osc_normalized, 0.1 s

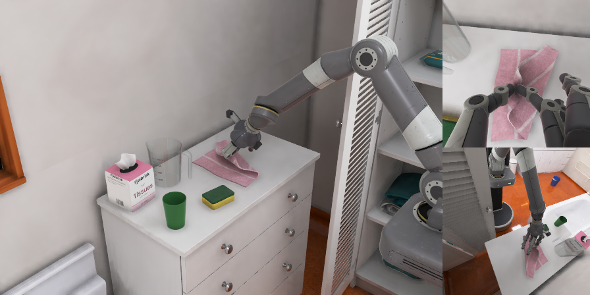R 802 8 898, 58 -5 -81, -1 -100 6, 0, tips 0 -15 176, 30 94 177, 0 8 178, -30 95 176. Camera -212 1216 1816, 57 -65 -49, -76 -66 -1

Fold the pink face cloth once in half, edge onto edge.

[-0.024, 0.053, 0.005, -0.006, 0.001, 0.058, 1.00, 0.000, 0.000, 0.000, 0.000, 0.000, 0.000, 0.000, 0.000, 0.000, 0.000, 0.000, 0.000]
